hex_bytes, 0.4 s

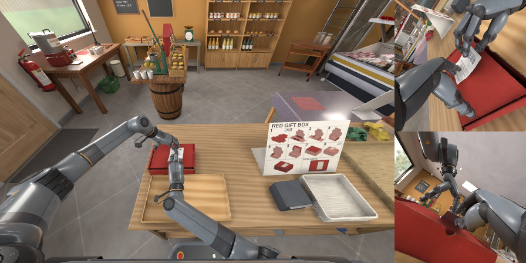R -117 599 374, -8 47 88, 2 -88 47, 15, tips 17 37 123, 25 67 127, 6 70 126, -14 42 56. L -177 606 453, -11 99 13, -99 -10 -5, 96, tips 17 13 122, 29 -106 123, 6 -107 124, -18 -107 121. Base. Head 0 46. Camera 1522, 0 72 70, 100 0 0

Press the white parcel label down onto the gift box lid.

7FC7D87BE800800800D81800800800800800800800800800800800800800800800800800800000800800800800800800800800800800800800800800800800800
